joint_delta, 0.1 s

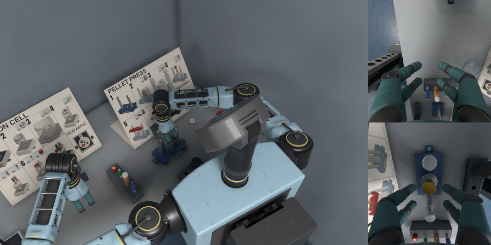R joints 82 12 -90 76 83 -87 -131, 499 -3 110, -1 -1 -100, -97 -26 1, 48, tips 19 -33 131, 19 32 131, -19 36 131, -19 -35 131. L joints 97 99 -90 130 -87 96 46, 331 381 202, 0 0 -100, 97 26 0, 30, tips 19 23 131, 19 -23 131, -19 -23 131, -19 23 131. Torso joints 754. Base. Camera -253 312 1165, 57 -31 -76, -48 -88 0

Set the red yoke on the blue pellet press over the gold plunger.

R510505507509507489502502t500500500i500502500m500497500r500502501 L500500500500500500500501t500501500i500500500r500500500 B500500500
